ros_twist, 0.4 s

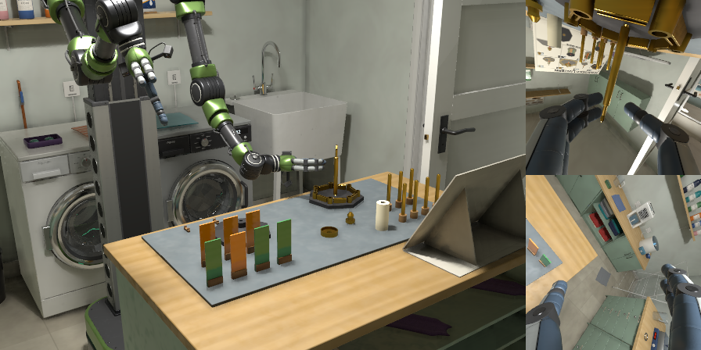R 843 -224 1329, 80 -4 -59, 53 -42 74, 126, tips 0 -75 146, 12 74 147, -12 74 147. L 570 455 984, 73 68 5, -67 73 -15, 29, tips 0 24 145, 12 -23 146, -12 -23 146. Base. Camera 2022 -680 1573, -80 50 -32, 53 85 -2

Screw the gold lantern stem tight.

right_twist: {linear: {x: 0.002, y: 0.000, z: -0.001}, angular: {x: 0.00, y: 0.00, z: 0.00}}
right_gripper: {position: 0.126}
right_thumb: {thumb_x: 0.000, thumb_y: 0.000, thumb_z: 0.000}
right_index: {index_x: 0.000, index_y: 0.000, index_z: 0.000}
right_middle: {middle_x: 0.000, middle_y: 0.000, middle_z: 0.000}
left_twist: {linear: {x: -0.012, y: -0.001, z: 0.094}, angular: {x: -0.62, y: -1.05, z: 0.84}}
left_gripper: {position: 0.030}
left_thumb: {thumb_x: 0.000, thumb_y: 0.000, thumb_z: 0.000}
left_index: {index_x: 0.000, index_y: 0.000, index_z: 0.000}
left_middle: {middle_x: 0.000, middle_y: 0.000, middle_z: 0.000}
cmd_vel: {linear: {x: 0.000, y: 0.000}, angular: {z: 0.000}}
